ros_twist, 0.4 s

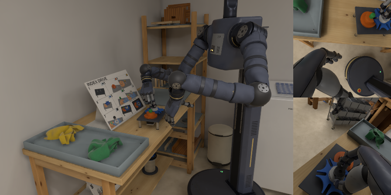R 492 -23 956, -21 7 -97, 37 93 -1, 30, tips 15 22 124, 25 68 126, 6 67 126, -10 43 56, -22 42 51. L 424 264 999, -68 -35 -64, -73 27 63, 96, tips 15 12 123, 21 -106 124, 4 -106 125, -13 -107 122, -28 -104 102. Base. Camera 749 1161 1375, -17 -94 -30, -98 19 -5

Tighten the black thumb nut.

right_twist: {linear: {x: -0.002, y: 0.004, z: -0.002}, angular: {x: 0.02, y: 0.00, z: 2.04}}
right_gripper: {position: 0.036}
right_thumb: {thumb_x: 0.001, thumb_y: 0.003, thumb_z: 0.000}
right_index: {index_x: -0.003, index_y: 0.010, index_z: 0.000}
right_middle: {middle_x: 0.000, middle_y: 0.010, middle_z: 0.000}
right_ring: {ring_x: 0.001, ring_y: -0.006, ring_z: 0.016}
right_little: {little_x: 0.001, little_y: -0.004, little_z: 0.017}
left_twist: {linear: {x: 0.000, y: 0.000, z: 0.000}, angular: {x: 0.00, y: 0.00, z: 0.00}}
left_gripper: {position: 0.096}
left_thumb: {thumb_x: 0.000, thumb_y: 0.000, thumb_z: 0.000}
left_index: {index_x: 0.000, index_y: 0.000, index_z: 0.000}
left_middle: {middle_x: 0.000, middle_y: 0.000, middle_z: 0.000}
left_ring: {ring_x: 0.000, ring_y: 0.000, ring_z: 0.000}
left_little: {little_x: 0.000, little_y: 0.000, little_z: 0.000}
cmd_vel: {linear: {x: 0.000, y: 0.000}, angular: {z: 0.000}}
